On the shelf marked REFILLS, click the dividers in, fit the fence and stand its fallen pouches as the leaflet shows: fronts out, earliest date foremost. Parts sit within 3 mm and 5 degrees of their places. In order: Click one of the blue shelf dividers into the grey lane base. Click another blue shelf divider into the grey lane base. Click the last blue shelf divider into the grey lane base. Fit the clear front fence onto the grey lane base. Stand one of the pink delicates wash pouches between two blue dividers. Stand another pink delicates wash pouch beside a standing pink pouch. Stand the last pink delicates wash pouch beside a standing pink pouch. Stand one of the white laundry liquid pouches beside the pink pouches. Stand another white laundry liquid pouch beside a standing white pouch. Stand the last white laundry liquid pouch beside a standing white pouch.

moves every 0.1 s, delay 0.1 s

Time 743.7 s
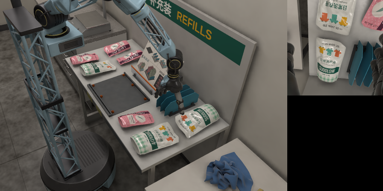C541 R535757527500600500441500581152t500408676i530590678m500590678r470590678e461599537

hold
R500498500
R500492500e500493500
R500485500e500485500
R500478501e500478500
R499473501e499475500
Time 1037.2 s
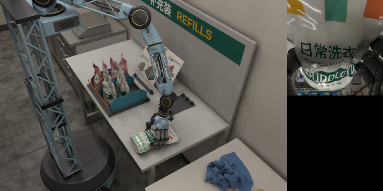C541 R511819512471593477551495414082t500442676i530554678m500548678r470544679e493659580

Rt500518499i500491500m500489499r500486498
Rt500512499i500494500m500492499r500489498
Rt500508500i500496500m500494499r500490499
Rt500506500i500497500m500495499r500492499
Rt500505500i500498500
Rt500506500m500495500r500492499
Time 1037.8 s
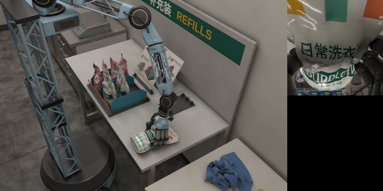C541 R511819512471593477551495414080t500444676i530553678m500547678r470543679e493659580

Rt500508500m500493500r500491499
Rt500513500i500494500m500491499r500489499
Rt500518499i500491500m500488499r500486498
Rt500522499i500489500m500486499r500484498
Rt500519499i500490500m500488499r500485498
Rt500514499i500493500m500491499r500488498
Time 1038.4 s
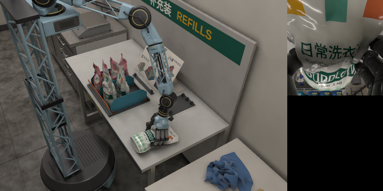C541 R511819512471593477551495414078t500445676i530553678m500546679r470543679e493659580

Rt500509500i500496500m500493499r500490499
Rt500506500i500497500m500494499r500492499
Rt500505500i500498500m500495499
Rt500505500r500492499
Rt500507500
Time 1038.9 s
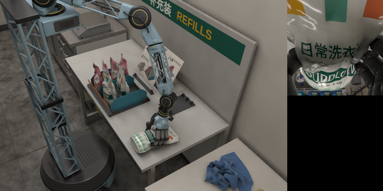C541 R511819512471593477551495414083t500442676i530554678m500548678r470544679e493659580

Rt500511500i500495500m500492499r500490499
Rt500517499i500492500m500489499r500487498
Rt500522499i500490500m500487499r500485498e500496491
Rt500520499e499492484
Rt500514499i500493500m500490499r500487498e499491481
Rt500509500i500495500m500493499r500490499e498492481
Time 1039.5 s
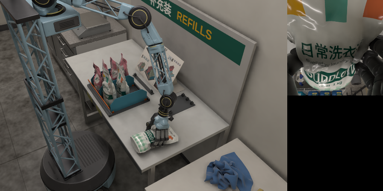C541 R511819512471593477551495414076t500447676i530552678m500546678r470542679e493657577

Rt500506500i500496500m500494499r500491499e498493481
Rt500505500i500497500m500494499r500492499e497493481
Rt500505500i500497500m500494500r500492499e496494481
Ri500497500r500492499e496494480
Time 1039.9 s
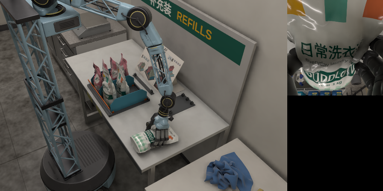C541 R511819512471593477551495414081t500443676i530554678m500548678r470543679e492654570

Rt500510500i500496500m500492499r500490499e495495480
Rt500515500i500493500m500490499r500488499e495495480
Rt500520499i500490500m500487499r500485498e495495480
Rt500521498m500487498e494497479
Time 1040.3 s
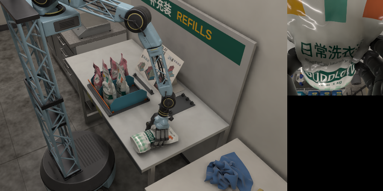C541 R511819512471593477551495414083t500442676i530554678m500548679r470544679e490652562

Rt500517499i500492500m500489499r500487498e493497479
Rt500511500i500495500m500492499r500489499e493498479
Rt500507500i500496500m500493499r500491499e492499479
Rt500505500i500497500m500494499r500492499e492499479
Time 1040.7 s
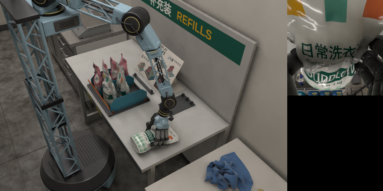C541 R511819512470593477551495414077t500446676i530553678m500546679r470542679e488651554

Rt500505500i500497500m500494500r500492499e491500479
Rt500506500i500497500m500494500r500492499e490501478
Rt500508500m500493499e490501478
Rt500512500i500495500m500491499r500490499e489503478
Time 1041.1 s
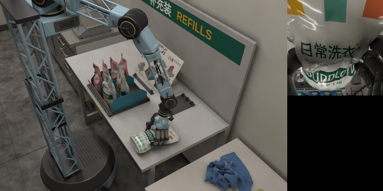C541 R511819512471593477551495414084t500442676i530554678m500549679r470543679e484651546

R499499502t500517499i500492499m500489498r500487498e490501481
R500496503t500519499i500491499m500488498r500486498
R502491504t500517499i500492500m500489499r500487498
R504483506t500511500i500495500m500492500r500489499
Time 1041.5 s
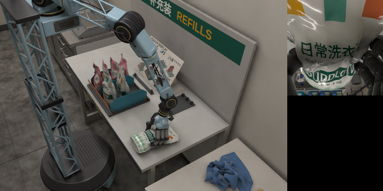C541 R511818512470593477551495414079t500445675i530552678m500547678r470543679e480651539

R506474507503499496500t500508500i500497500m500493500r500491499e498469488
R508466507508499487500t500506500i500498500m500494499r500492499e486450467
R508461507513499479500t500505500i500499500m500495499r500493499
R508459510516499474500
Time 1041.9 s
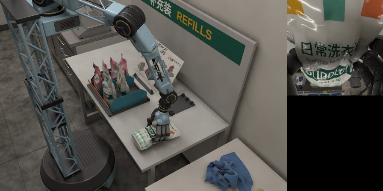C541 R514811515478595480552494415081t500443676i530552678m500547679r470542679e479640535

R509458514518499472500t500508500e463446451
R511463515519499472500t500512500i500496500m500492499r500490498
R512469512518499473500t500517499i500494500m500490499r500488498
R513477512517499474500t500520499i500492500m500488499r500487498
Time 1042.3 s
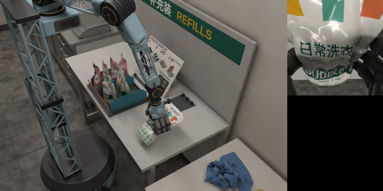C541 R519796520515599501551493414084t500441676i530553678m500548679r470543679e468619519

R514482514517499474500t500518499m500489499e439519440
R515487515518499474500t500512499i500496499m500492498r500490498e441531446
R512492513518499473500t500508500i500498500m500494499r500492499e452540459
R511497513519498472500t500506500i500499500m500495499r500493499
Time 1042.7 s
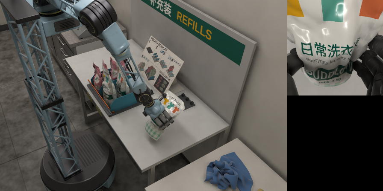C541 R526789526547586521550494414077t500445676i530551678m500545679r470541679e450623501

R507503511519498473500t500506500i500499500m500496500
R505506508518498473500t500506500r500493499
R503509505517499474500m500495499
R502511503516499476500t500511500i500497500m500493499r500491499e483570504
